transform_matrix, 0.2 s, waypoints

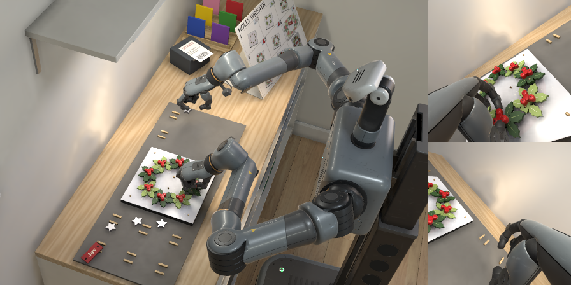R 575 -212 129, 0 0 -100, 98 20 0, 18, tips 17 22 108, 26 70 109, 6 44 75, -13 40 67. L 501 49 53, 0 0 -100, -99 -15 0, 8, tips 17 -28 107, 25 -62 109, 6 -45 63, -14 -43 57. Base. Camera 242 1154 1486, 12 -67 -73, -96 -26 7
right matrix: -0.198 0.980 0.002 0.575 0.980 0.198 -0.002 -0.212 -0.002 0.001 -1.000 0.129; gripper: 0.018; thumb: 0.017 0.022 0.108; index: 0.026 0.070 0.109; middle: 0.006 0.044 0.075; ring: -0.013 0.040 0.067
left matrix: 0.148 -0.989 0.002 0.501 -0.989 -0.148 -0.001 0.049 0.001 -0.001 -1.000 0.053; gripper: 0.008; thumb: 0.017 -0.028 0.107; index: 0.025 -0.062 0.109; middle: 0.006 -0.045 0.063; ring: -0.014 -0.043 0.057
base: 0.000 0.000 0.000

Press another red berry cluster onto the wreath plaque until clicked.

right matrix: -0.198 0.980 0.002 0.575 0.980 0.198 -0.002 -0.212 -0.003 0.001 -1.000 0.129; gripper: 0.019; index: 0.026 0.069 0.109; ring: -0.013 0.040 0.066
left matrix: 0.169 -0.986 0.007 0.503 -0.985 -0.169 -0.042 0.049 0.042 0.000 -0.999 0.052; gripper: 0.000; thumb: 0.018 -0.032 0.106; index: 0.025 -0.055 0.106; ring: -0.013 -0.043 0.057
